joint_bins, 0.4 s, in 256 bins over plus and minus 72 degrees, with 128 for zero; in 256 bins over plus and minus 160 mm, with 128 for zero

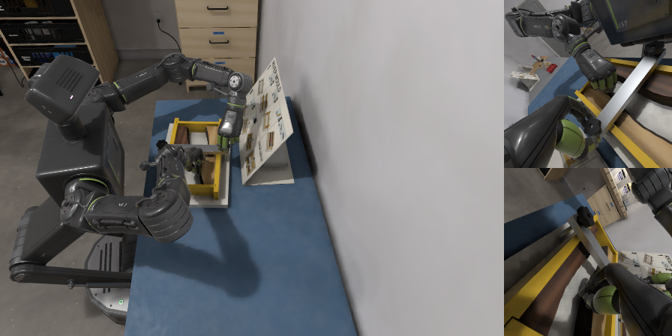R joints 127 34 -118 138 66 -39 36, 346 -23 47, 33 -8 -94, 22 97 0, 0, tips 15 51 121, 24 53 126, 5 38 117, -10 43 56, -22 42 51. L joints 100 23 -86 73 132 -86 -69, 468 28 109, 1 -2 -100, 52 85 -1, 25, tips 20 -28 123, 23 -72 126, 5 -65 125, -10 -43 56, -22 -42 51. Torso joints 280. Base. Camera 334 -766 946, 18 61 -77, 97 -24 4

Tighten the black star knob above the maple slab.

128 128 128 128 128 128 128 0 128 128 128 128 128 128 128 128 128 128 128 128 128 128 128 128 126 129 124 128 123 123 27 127 128 128 128 128 128 128 128 128 128 128 128 128 128 128 128 128 128 128
